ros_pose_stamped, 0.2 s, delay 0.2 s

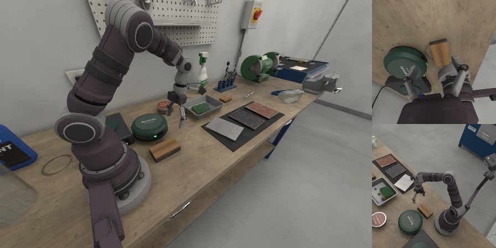R 233 58 124, -22 2 -98, 2 -100 -3, 76. Camera 50 -270 399, 46 64 -62, 81 -58 0
pose: {position: {x: 0.2325, y: 0.0584, z: 0.1243}, orientation: {x: -0.994, y: -0.011, z: 0.110, w: 0.013}}
gripper: {position: 0.0756}

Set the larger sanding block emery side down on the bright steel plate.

pose: {position: {x: 0.1737, y: 0.0393, z: 0.0810}, orientation: {x: -0.951, y: 0.002, z: 0.308, w: 0.003}}
